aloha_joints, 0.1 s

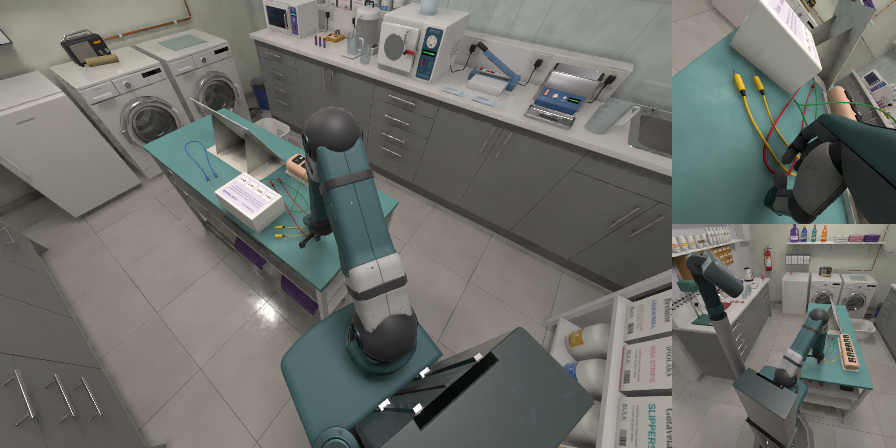R joints 10 43 128 -29 -11, 516 -70 20, 0 -11 -99, 100 -2 0, 6, tips 18 32 106, 18 62 108, 6 44 74. Torso joints 668. Base. Head -31 53. Camera 4 135 812, 52 -31 -80, -51 -86 0
[0.171, 0.753, 2.242, -0.506, -0.186, 0.06, 0.018, 0.032, 0.106, 0.018, 0.062, 0.108, 0.006, 0.044, 0.074, 0.668, 0.000, 0.000, 0.000, -0.537, 0.926]

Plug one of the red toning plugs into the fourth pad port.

[0.171, 0.799, 2.229, -0.533, -0.152, 0.03, 0.018, 0.033, 0.106, 0.019, 0.059, 0.107, 0.006, 0.044, 0.074, 0.668, 0.000, 0.000, 0.000, -0.537, 0.926]
